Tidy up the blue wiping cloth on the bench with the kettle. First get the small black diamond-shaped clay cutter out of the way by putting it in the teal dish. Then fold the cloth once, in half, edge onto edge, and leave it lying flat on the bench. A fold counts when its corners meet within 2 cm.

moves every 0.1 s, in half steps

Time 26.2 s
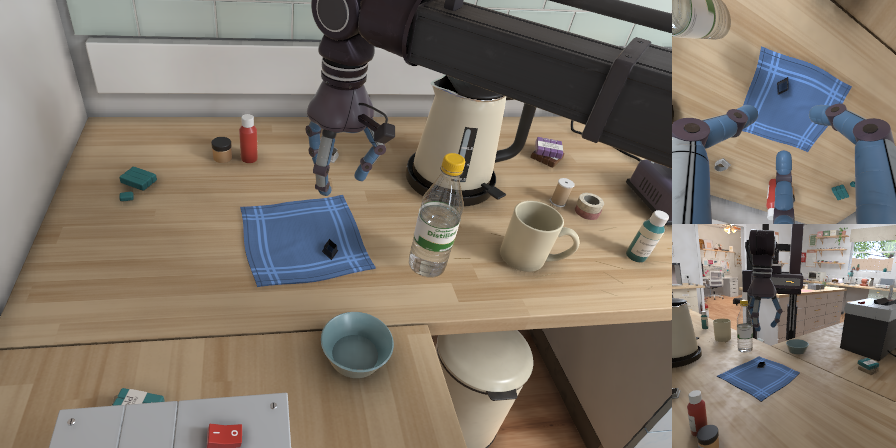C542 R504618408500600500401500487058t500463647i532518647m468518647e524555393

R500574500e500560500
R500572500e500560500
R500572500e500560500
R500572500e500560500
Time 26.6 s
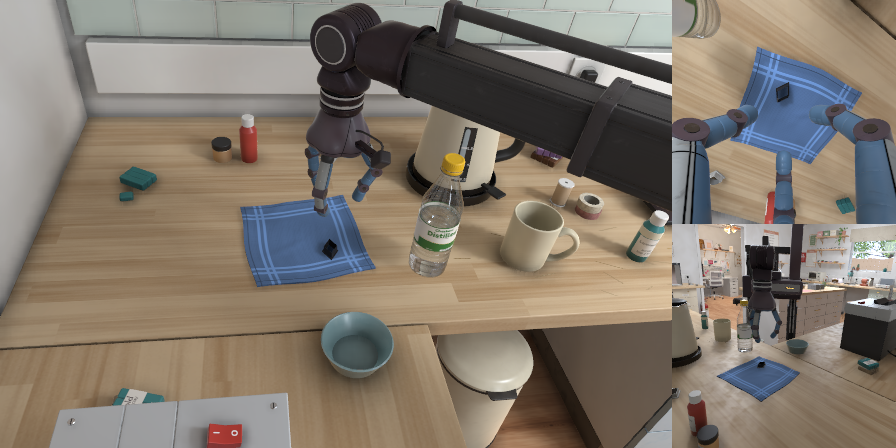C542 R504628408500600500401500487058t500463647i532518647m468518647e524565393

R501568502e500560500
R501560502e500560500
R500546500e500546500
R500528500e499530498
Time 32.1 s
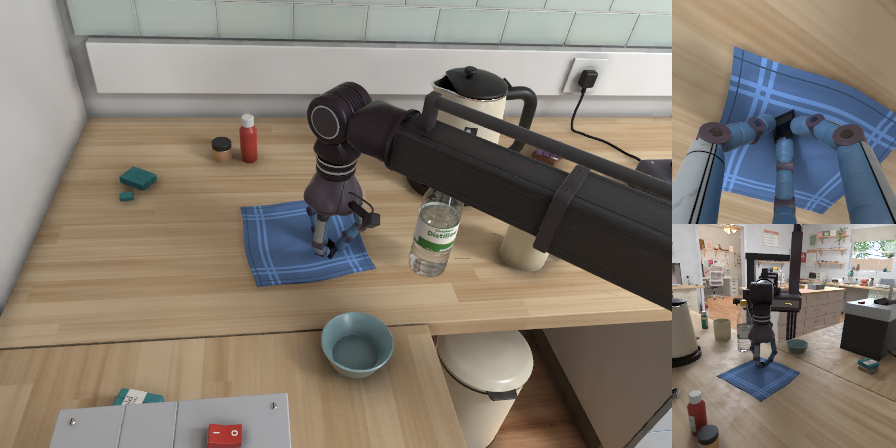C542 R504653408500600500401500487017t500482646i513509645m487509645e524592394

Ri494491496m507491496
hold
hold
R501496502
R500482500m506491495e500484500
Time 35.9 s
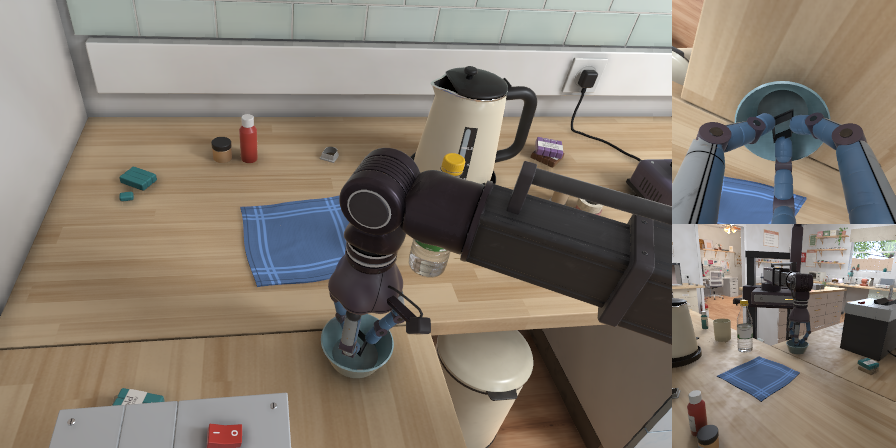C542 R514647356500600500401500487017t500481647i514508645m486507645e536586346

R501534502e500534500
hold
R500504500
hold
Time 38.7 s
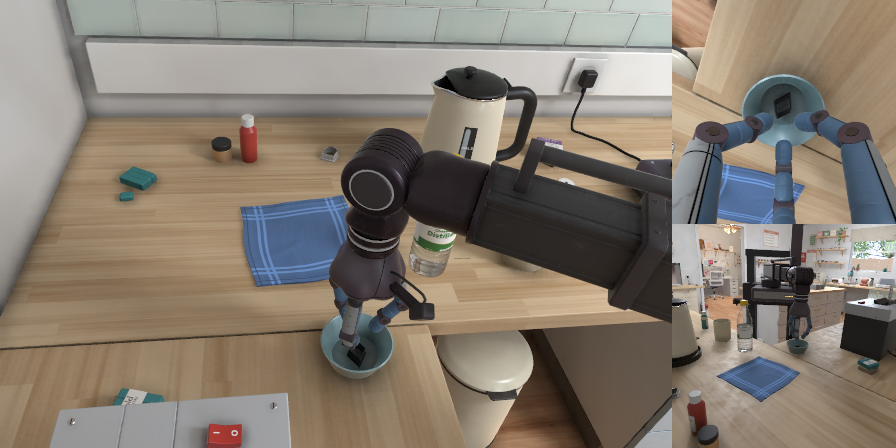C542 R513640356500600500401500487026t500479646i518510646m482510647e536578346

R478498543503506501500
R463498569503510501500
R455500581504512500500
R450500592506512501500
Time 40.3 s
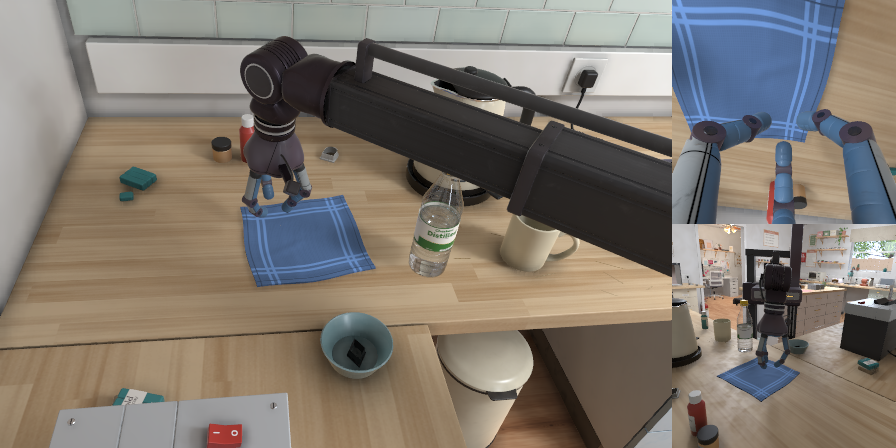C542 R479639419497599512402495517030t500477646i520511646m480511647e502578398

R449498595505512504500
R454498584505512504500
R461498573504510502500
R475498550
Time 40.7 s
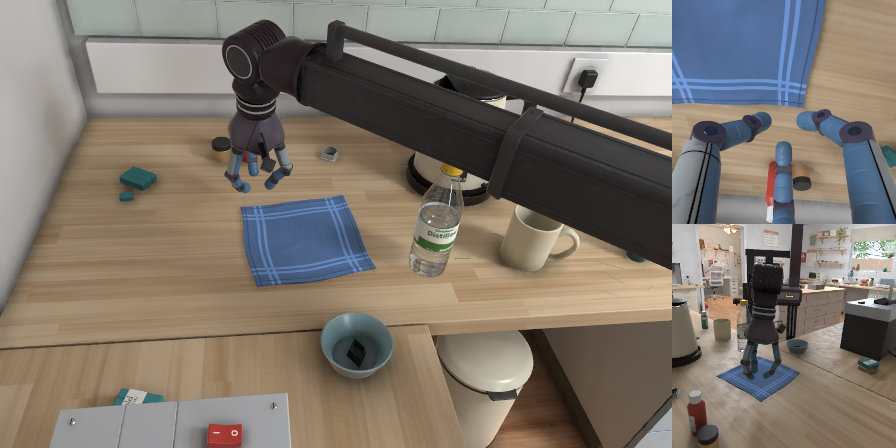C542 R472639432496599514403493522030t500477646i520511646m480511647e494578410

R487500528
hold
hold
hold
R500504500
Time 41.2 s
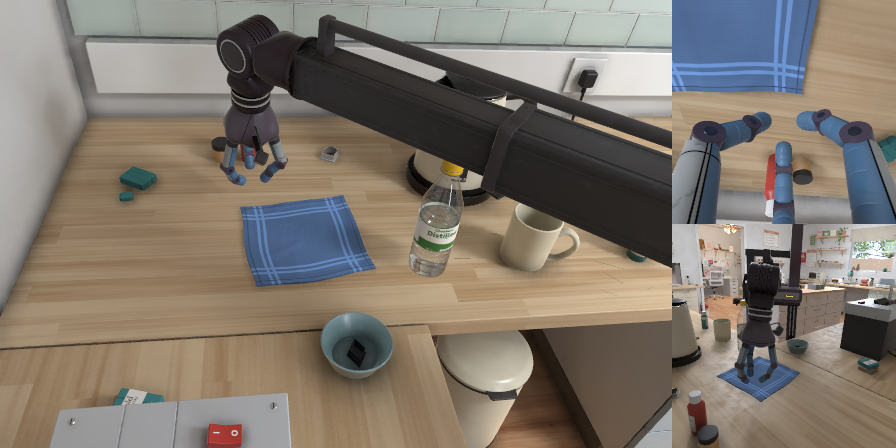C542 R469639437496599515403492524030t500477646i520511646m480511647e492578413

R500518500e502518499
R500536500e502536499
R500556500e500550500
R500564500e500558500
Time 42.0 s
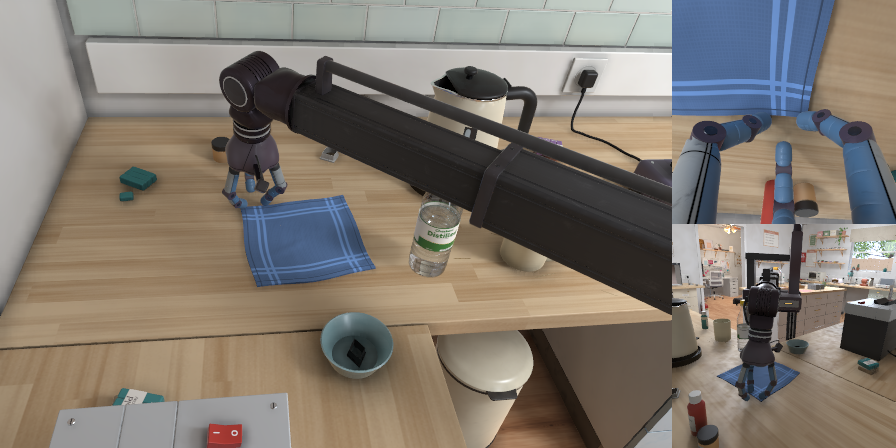C542 R469652437496599515403492524030t500477646i520511646m480511647e492591413

R500502500
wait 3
R500502500
R500504500
R500506500
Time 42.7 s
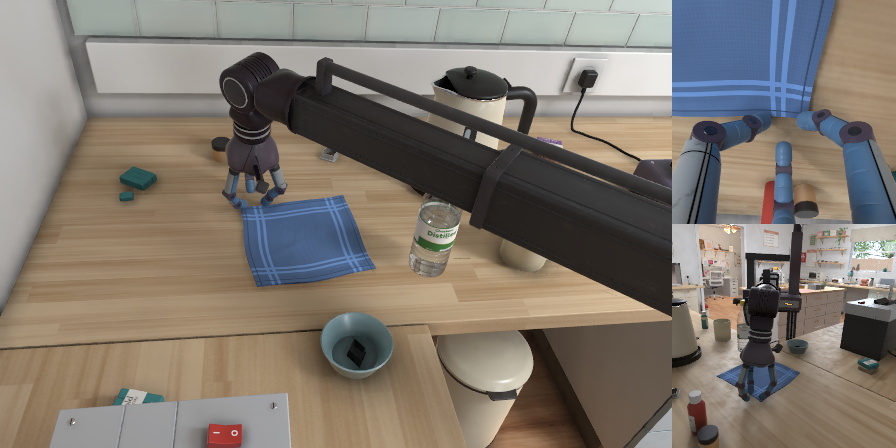C542 R469653437496599515403492524030t500477646i520511646m480511647e492592413

R500508500
R500510500
R500510500
R500512500
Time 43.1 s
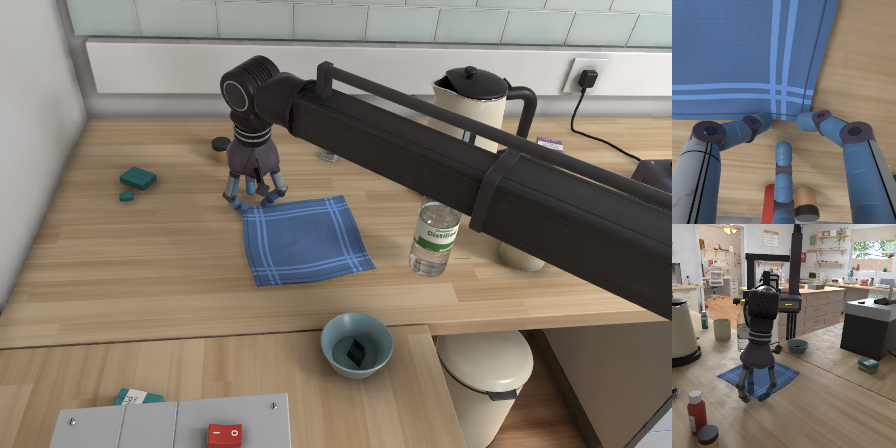C542 R469654437496599515403492524029t500478646i519512646m480511647e492593413

R498500501e500498500
Rt500498501i501500501
Rt500497502i502499502
R498498501t500497502
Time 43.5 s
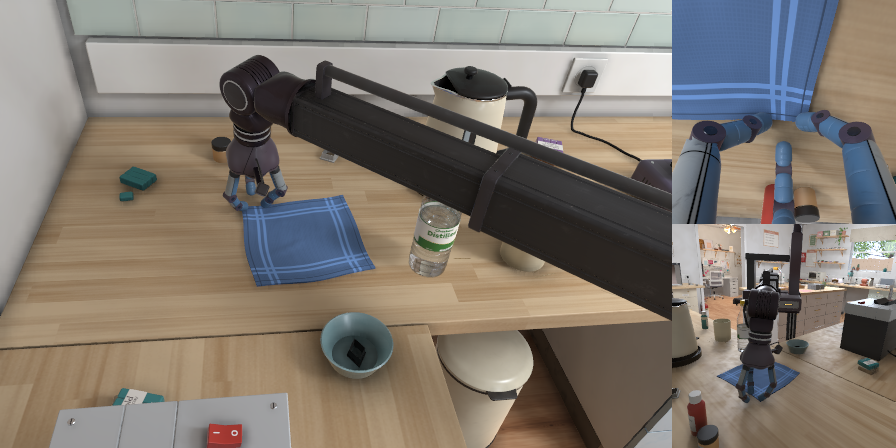C542 R469654437496599515403493524029t500478646i519511646m480511647e492593413

hold
Rt500502501i498499501m504498500
R502500499t500504500i496498500m505498500
R504502500t500505500m505498500
R504502500497500499500t500505500i495497500m505497500
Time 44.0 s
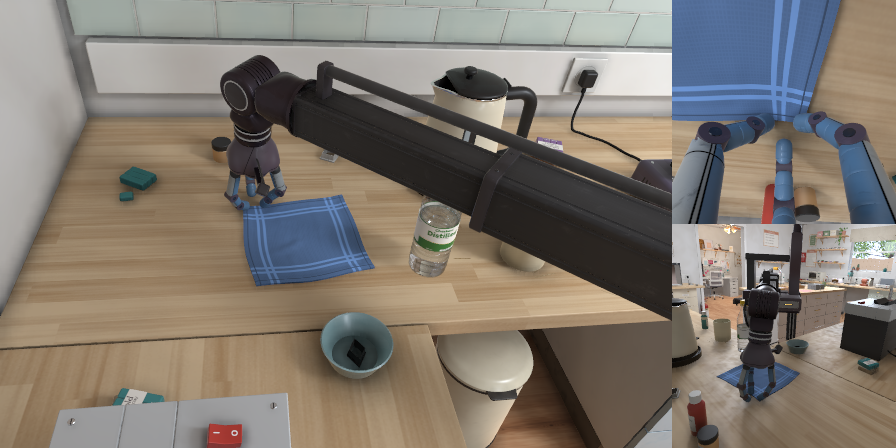C542 R470654437496599515403492524023t500481647i517510647m483510647e492593413

R507500500t500504500m505497500
R506500498t500504500i496497500m505497500
R506502498497500499500t500504500i496497500m505497500
R508502497t500504500i496497500m505497499
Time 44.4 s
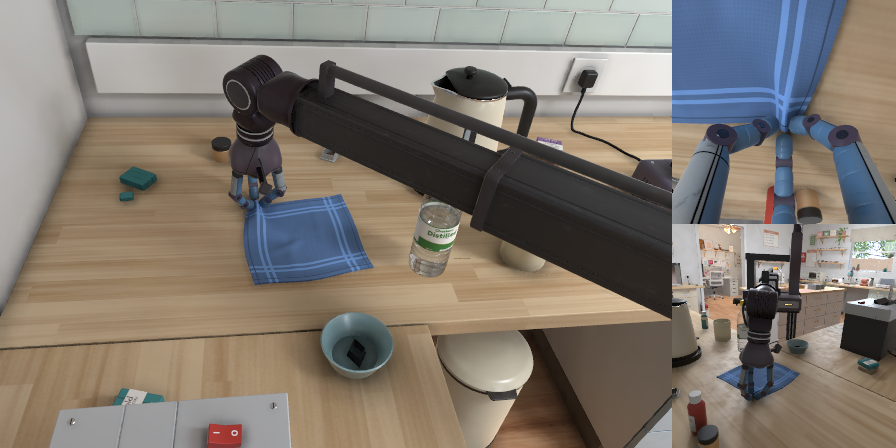C542 R471654437496599514403493524011t500486646i512507647m489507647e493593413

R509502499497500499500t500504500i496497500m505497499
R509500499t500504500i496497500m505497499
R509500499497500499500t500504500i496497500m504498500
Rt500504500i496497500m504498500
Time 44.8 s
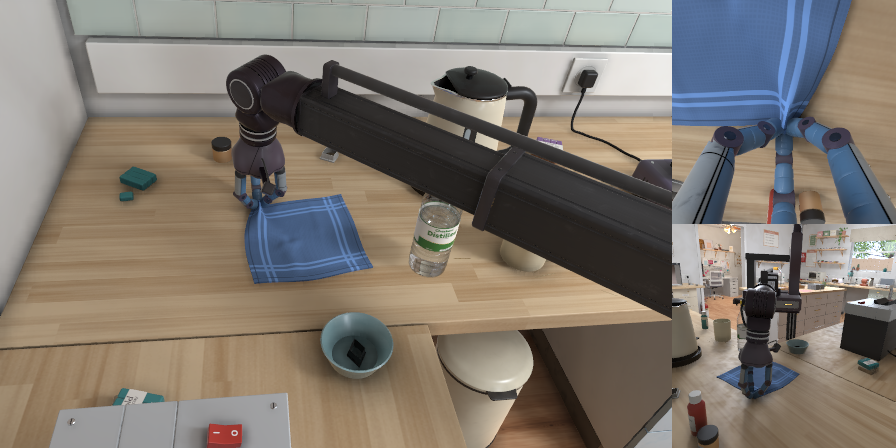C542 R472654436497599513403494524001t500491647i507505647m494504647e494593414

R506502498t500505500i495496500m505497500
R504502500t500505500i500498499m505496499
Rt500503499i498496498m504497498
Rt500506497i493493496m508495495
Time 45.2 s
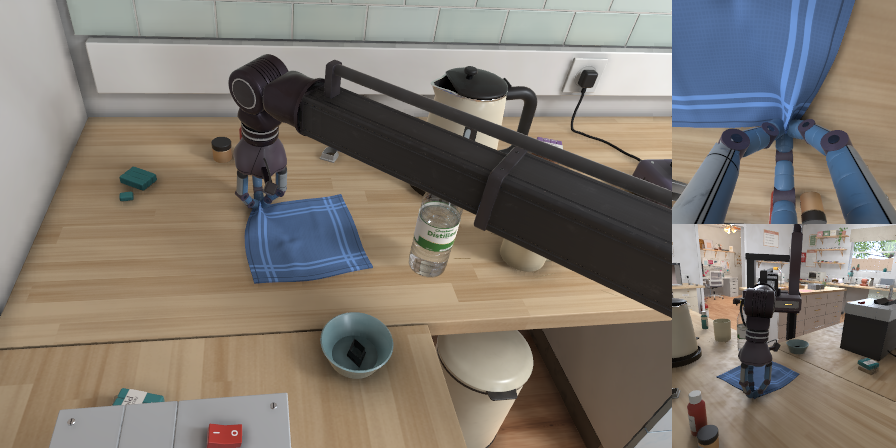C542 R473654436496599512403494524000t500494647i506508648m495504649e495593414

Rt500508495i489489493m512492492
Rt500508496
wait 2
R501500502
R501492502e501490502
R501482502e501480502
R501476502e501474502
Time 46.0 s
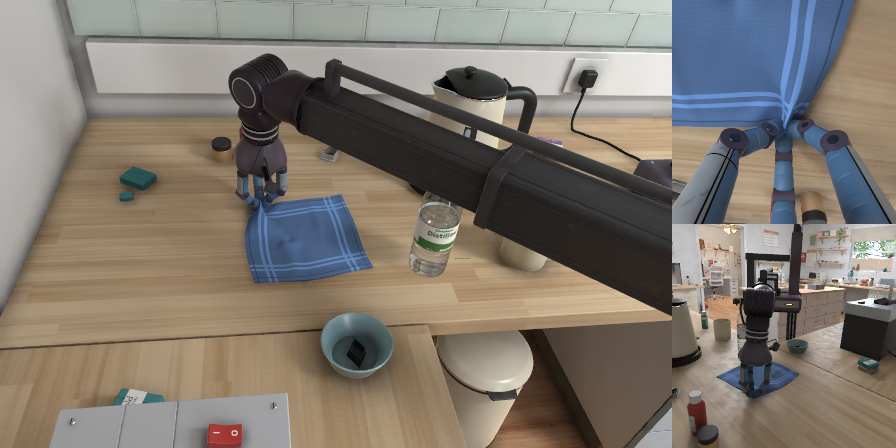C542 R473654436497599512403494524000t500493647i505507647m495503648e495592414

R500480500e498480501
Rt500507497i492492496m509495495
Rt500505498i494493497m508496496
R500500500
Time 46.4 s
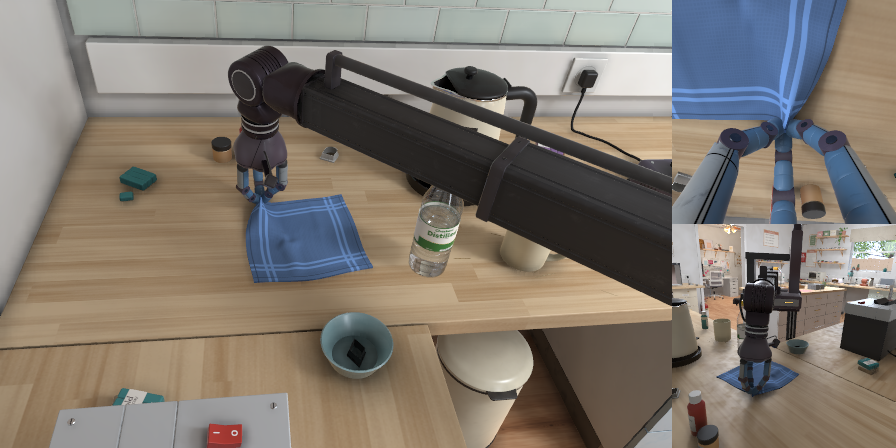C542 R473651436497599512403494524000t500493648i505506648m495502648e495590414

Rt500506497
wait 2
R501494497514500503500
R501486494530500507500
R504478488544500510500
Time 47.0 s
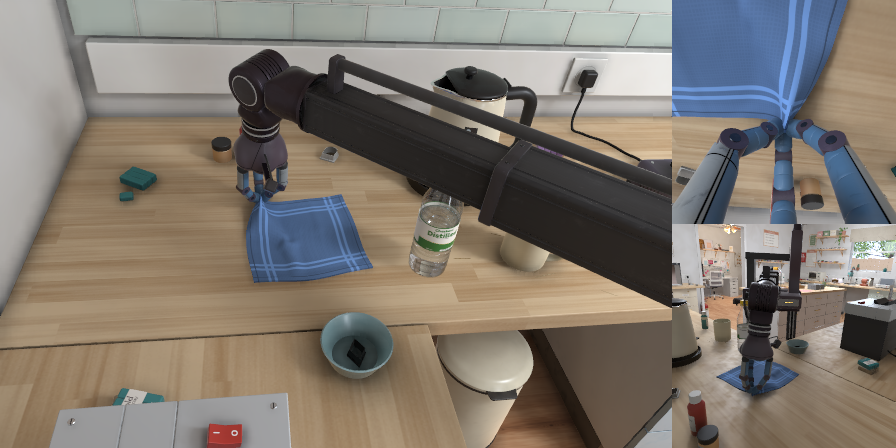C542 R473650436495598521403490524000t500493648i505506648m495502648e496589411

R504470483550500511500
R505464478549498509500
R507460470547498510500
R509458459543496508500
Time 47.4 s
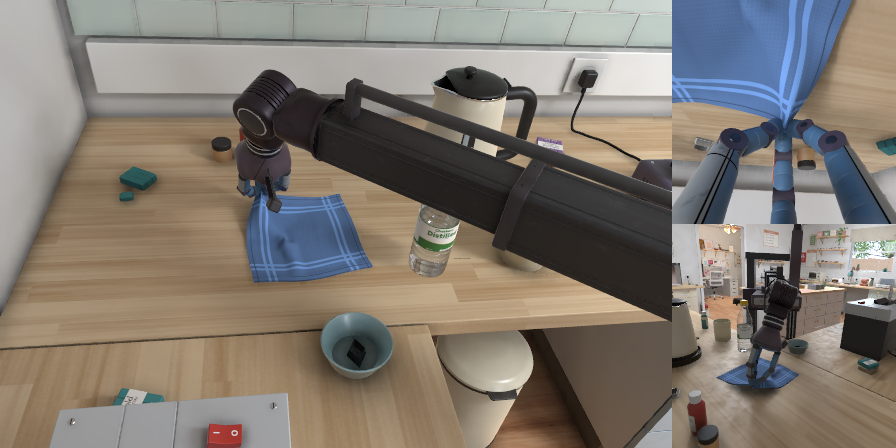C542 R474644433490588546404479519000t500493648i505506648m495502648e500589394

R511458447540496507500
R514462436533496503500
R516470425525494503500
R519484419513494499500
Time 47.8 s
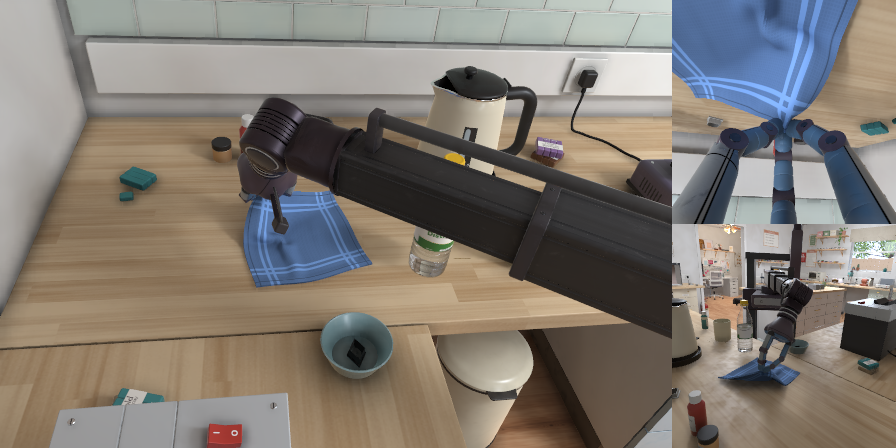C542 R476638423486579560404474512000t500493648i505506648m495502648e506589376

R520498416502494496500
R519512422491494494500
R514524429483494492500
R513532442475496490500
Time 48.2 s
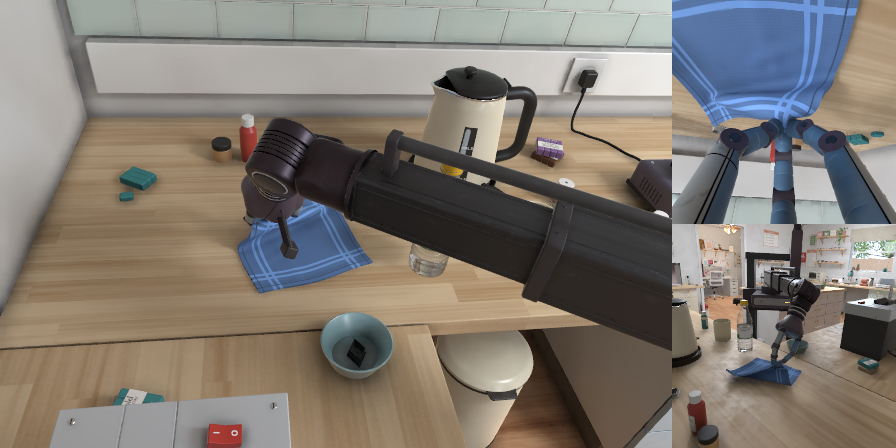C542 R479640410487581556403477510000t500493648i505506648m495502648e509589365

R510536456469496489500
R507538467465498489500
R505536478463498490500
R503534486461498492500
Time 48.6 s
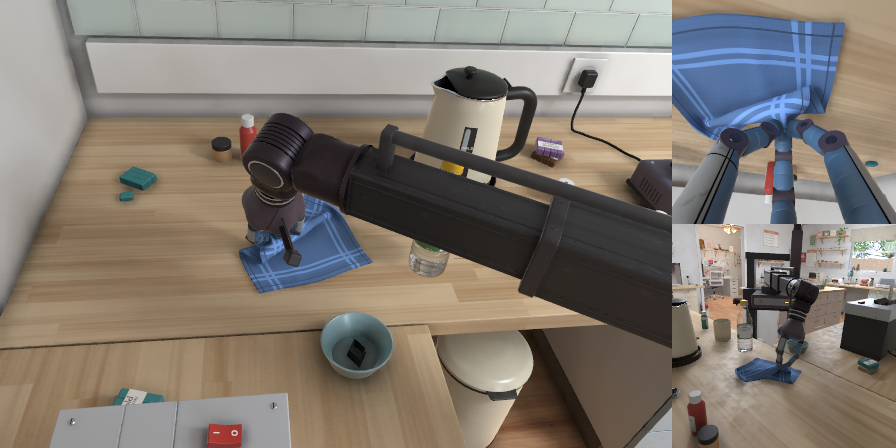C542 R480646405491591540402485512000t500493648i505506648m495502648e508589368

R502528492461498492500
R500520496472500494500
R502510499483500496500
hold
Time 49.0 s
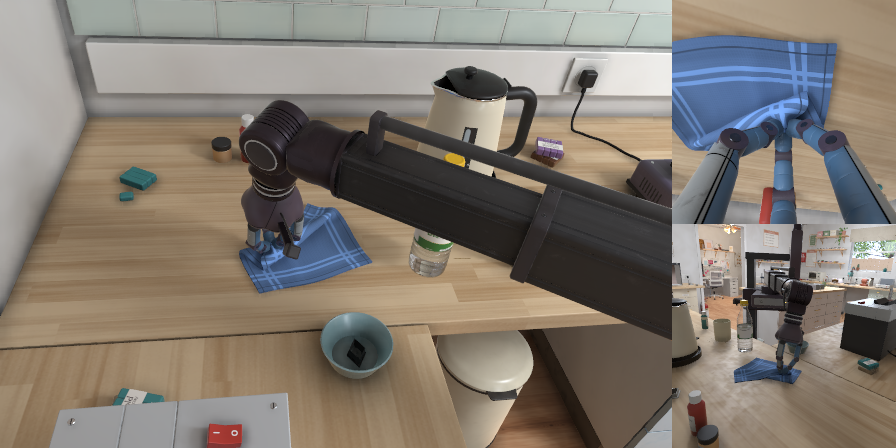C542 R480649403494596526401490513000t500492648i506506648m495502648e506590375

hold
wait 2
Rt500505497i495494496m506497496
Rt500498498i501498497m499501497
Rt500491498i508502498m492506498
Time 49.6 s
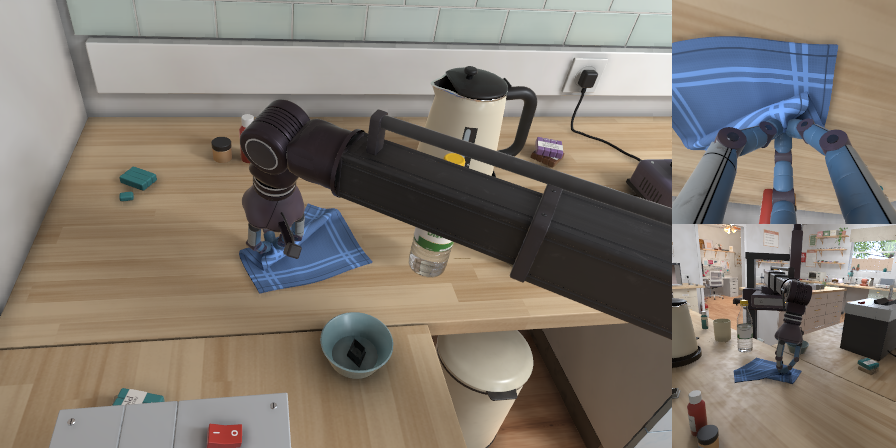C542 R480649403494597525401490513000t500492647i506506648m495502647e506590376

Rt500489499i511504499m489507499
Rt500491500
hold
Rt500499500
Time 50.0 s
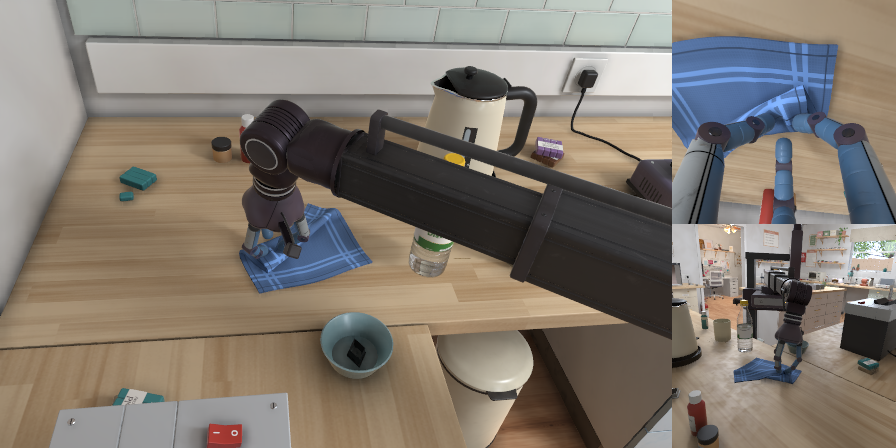C542 R480649403494597526401490513022t500481646i516510647m484509646e506590376

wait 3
R500494500
R500480500e497480499
R500462500e497464499
R500448500e499450498
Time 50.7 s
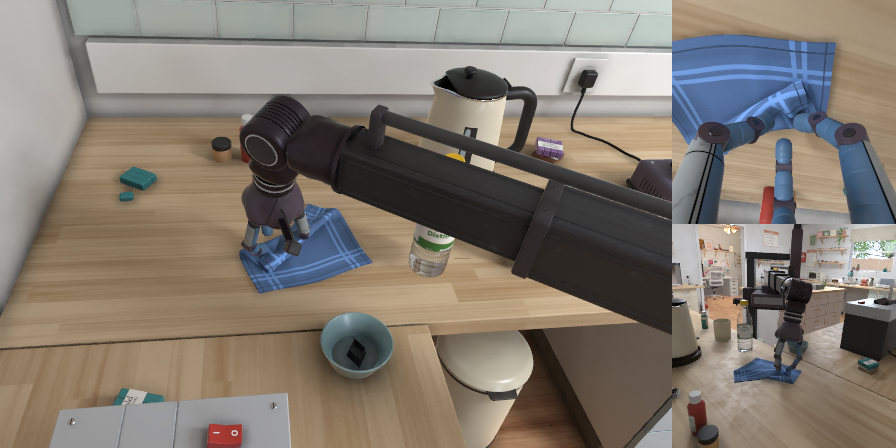C542 R480647403494597525401490513022t500481646i517510647m484509646e506587376

R500444500e499444498
R500452500e500452500
R500468500e500468500
hold
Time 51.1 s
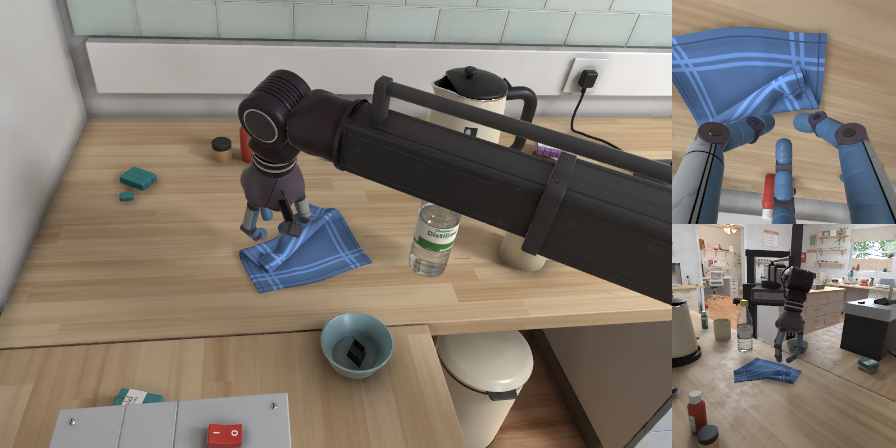C542 R480639403494597525401490513022t500481646i517510647m484509646e506579376

hold
hold
R503502512499490498500t500498500i502501500m497502500
R507502526498480497500t500496500i503502500m496502500
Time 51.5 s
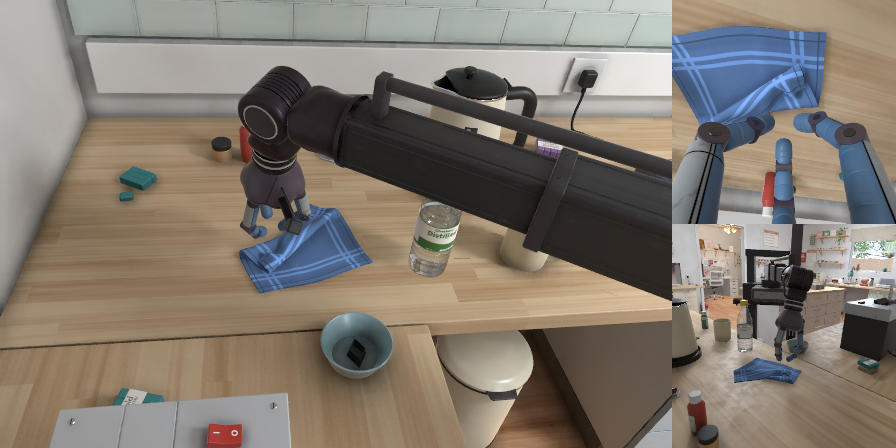C542 R480638403494597525401490512023t500481646i517510647m483509646e506579376

R514504541495470496500
R518504550493462497500i502501500
R521504558492456495500
R523504561492452495500
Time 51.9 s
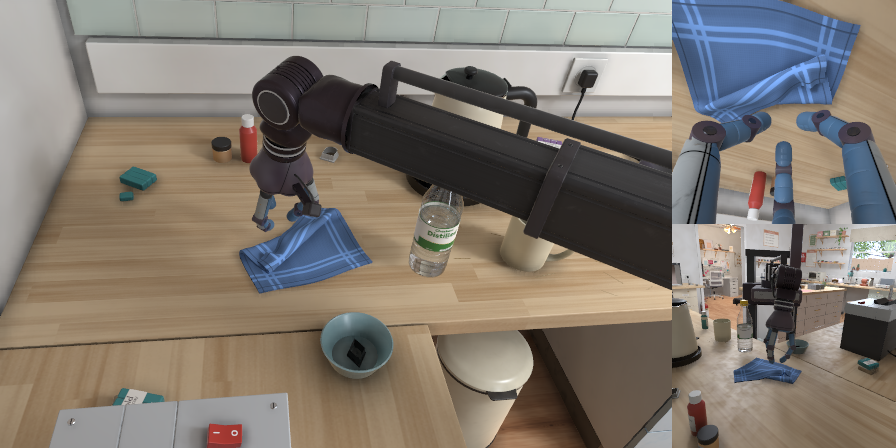C542 R483639411491597521400493494030t500477646i520512647m480511647e509579385

R522502564492450495500
R523502566493450497500
R523502566494450499500
R522502564494450499500
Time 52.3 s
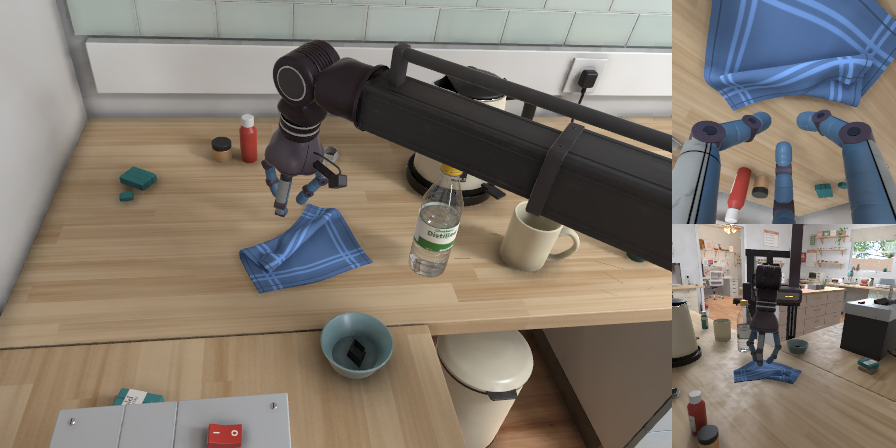C542 R486639421489598514406494467030t500477646i520512647m480511647e513579398

R523502561494452499500
R521500558496454500500
R519500552496460500500
R516500544498466501500
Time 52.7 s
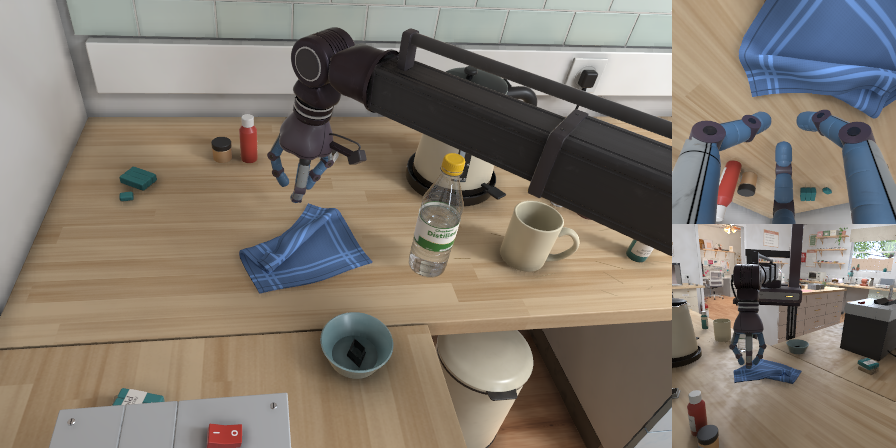C542 R490639430486599508418493444030t500477646i520512647m480511647e518579409

R511500528498476501500
hold
hold
hold
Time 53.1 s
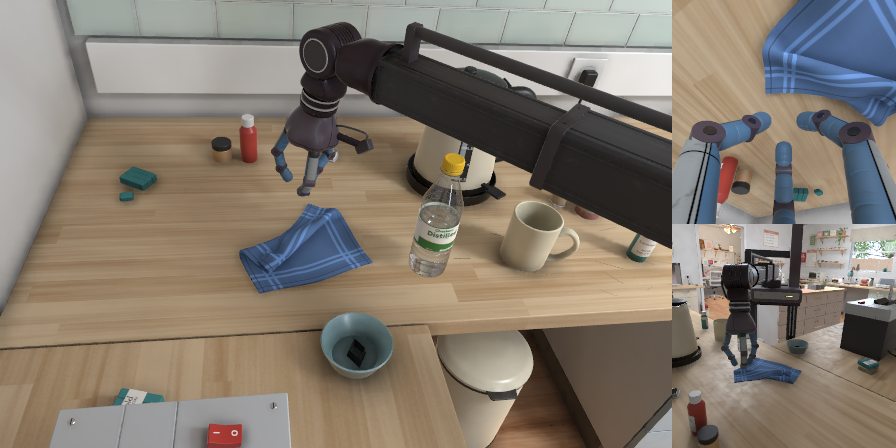C542 R491639434485599506424492435030t500477646i520512647m480511647e519579414

hold
R500502500
R500510500e498510501
R500528500e498528501
R500548500e497544502
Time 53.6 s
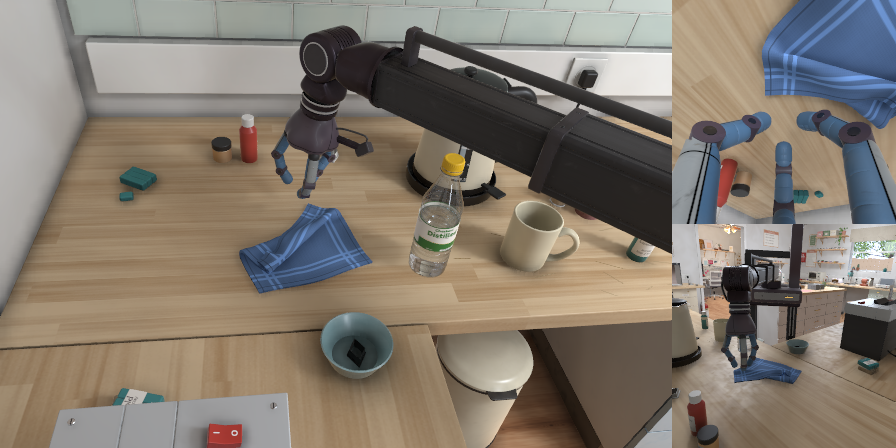C542 R491641434484599506424492435030t500477646i520512647m480511647e519580414

R498562501e497556502
R498568501e497560502
R500562500e498560501
R500550500e500550500
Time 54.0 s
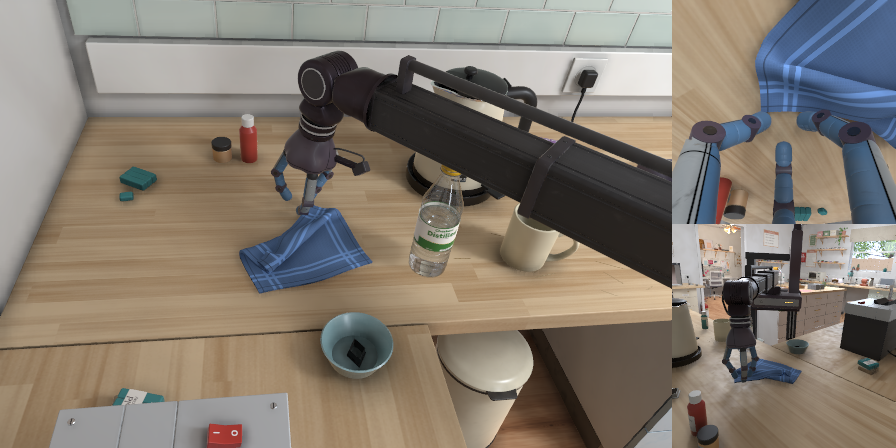C542 R491651434485599506424492435030t500477646i520512647m480511647e519590414

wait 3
Rt500499501
hold
Ri502499501
Rm501500500
R499502498t500503501i498497501m504498500
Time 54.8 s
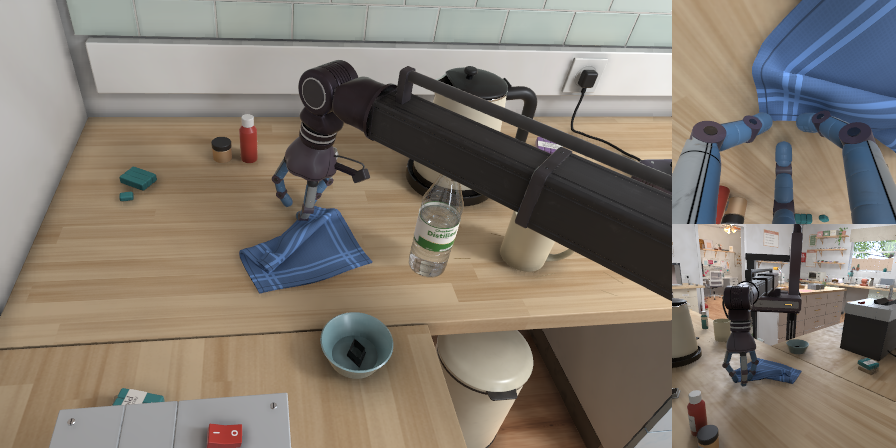C542 R491654434485599506424492435028t500478646i518512646m480511647e519593414

R501502497499500498500i497497501
R500502496t500503501m504498500
R500502496t500504501i497497501m504498500
R498502494499500498500t500503501i497497501m504498500
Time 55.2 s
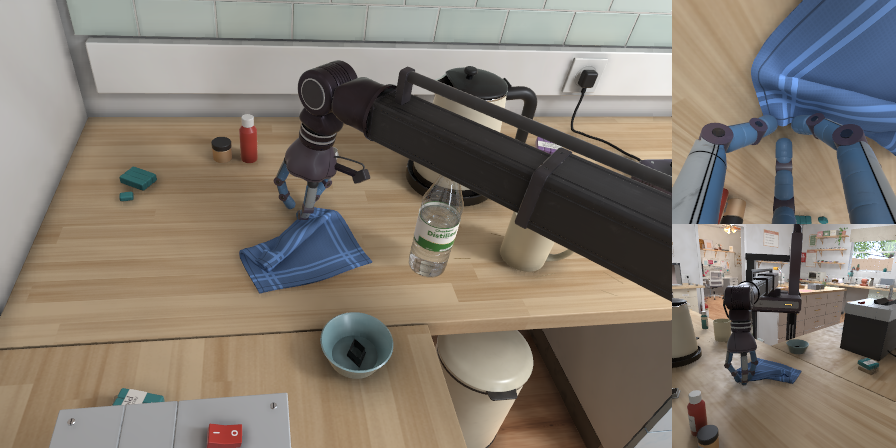C542 R491654433485599506424493435018t500484646i514509646m484509647e519593414

R500502493t500503501i497497501m504497500
R499502491498500497500t500504501i497497501m505497500
R499502491t500504501i497497501m505497500
R499502491t500503501i497497501m505497500
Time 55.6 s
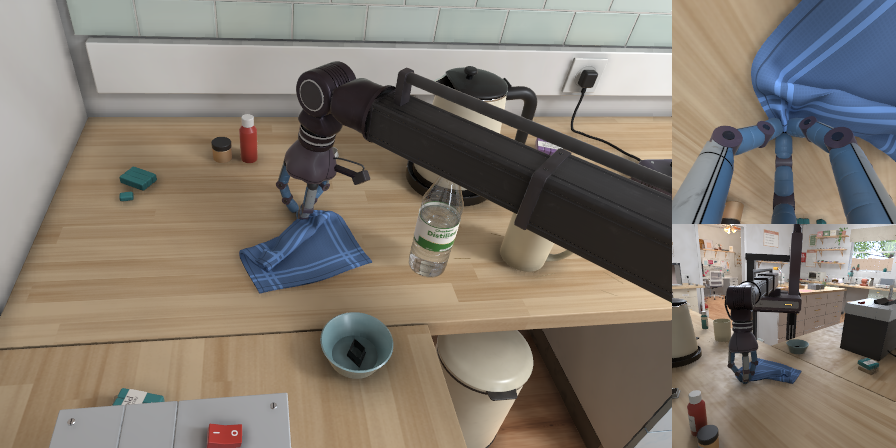C542 R492654432487599505424493435004t500491646i508506646m490505647e518593413

R500502493499500498500t500504501i497497501m505497500
R499502491t500499500m505497499
R499504491498500497500i501499500m506497499
Rm506497499
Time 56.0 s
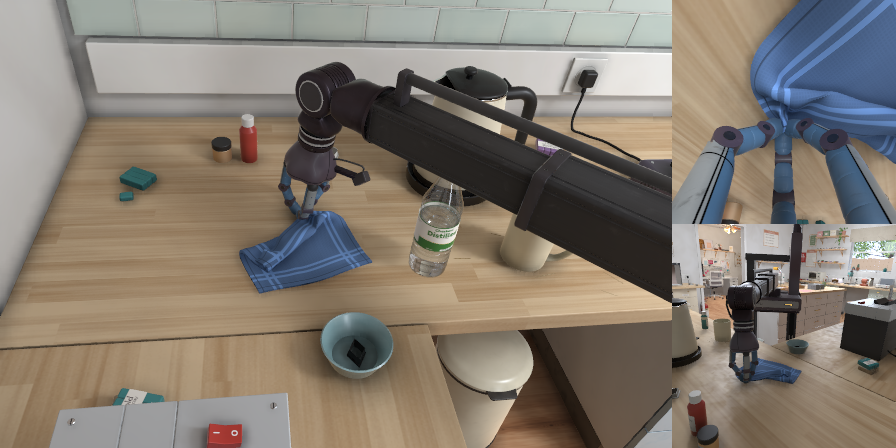C542 R492654431487599505424494436000t500491646i506505647m493503648e518593412

Rm506497499
Ri500498500m504499498
Rt500503499i495496497m508497495
Rt500506497i492494495m511495493
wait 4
R498498497
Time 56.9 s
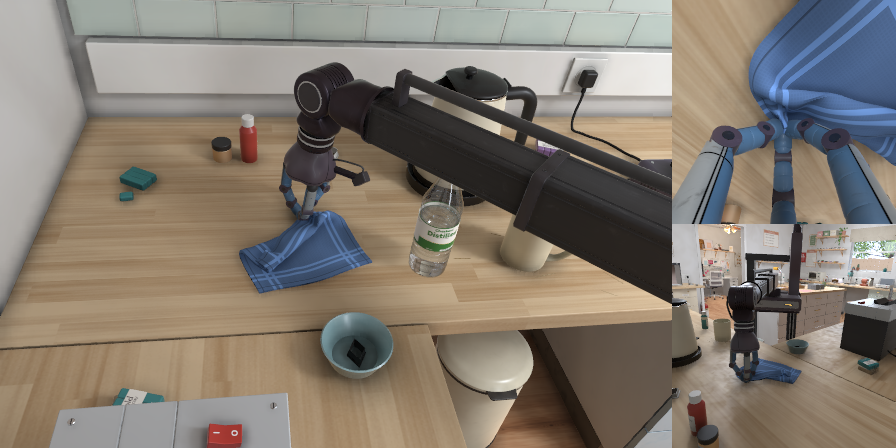C542 R492654431488599505424494436000t500492645i506505646m495502647e518593412

R498490497e501488497
R498480497e501478497
R499476498t500504499i494495497m508497496e502476499
R500482500t500502500i497497499m505499498
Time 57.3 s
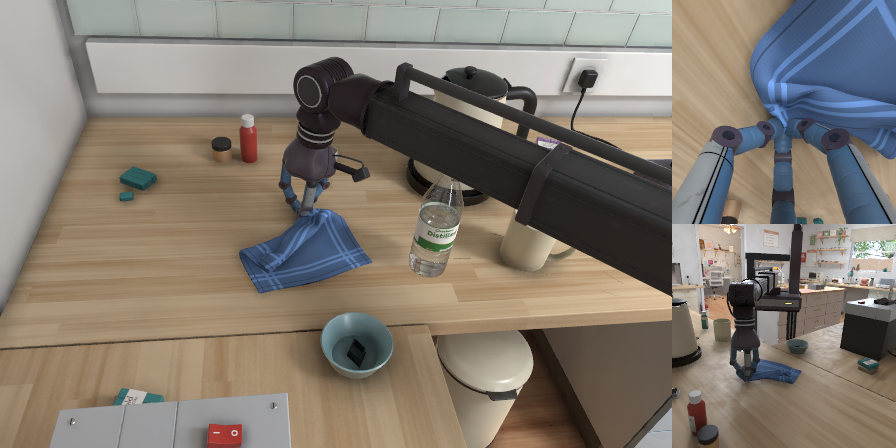C542 R492651430488599504424494436000t500491646i506505646m495501647e518591411

Ri497497498
Ri496496498m505498497
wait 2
R502494499513502509500
R504488495525504517500
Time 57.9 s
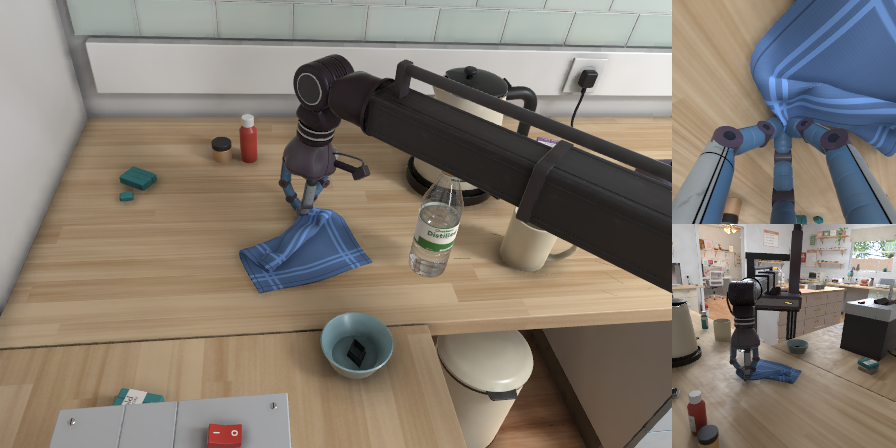C542 R491651430488599504424494436000t500490647i506505647m495501646e518590411

R506480491537506524500
R509474487539510527500
R511470484536514527500
R516468480533518529500
